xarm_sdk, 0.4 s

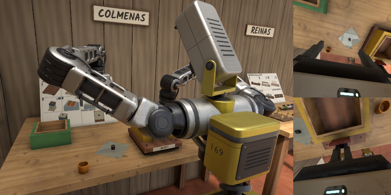R 264 75 956, 16 0 -99, -1 -100 0, 12. L 380 341 1062, 0 0 -100, 0 -100 0, 110. Base. Camera -406 457 1292, 88 -40 -25, -40 -92 4
right.set_servo_cartesian([263.8, 74.5, 956.4, -179.8, -9.3, -0.3])
right.set_gripper_position(91)
left.set_servo_cartesian([379.6, 340.6, 1062.2, 180.0, 0.0, 0.0])
left.set_gripper_position(850)
base.move(0.0, 0.0, 0.0)

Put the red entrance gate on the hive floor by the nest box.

right.set_servo_cartesian([263.5, 74.1, 950.0, -179.9, -9.3, -0.3])
right.set_gripper_position(0)
base.move(0.1, 0.1, 0.0)
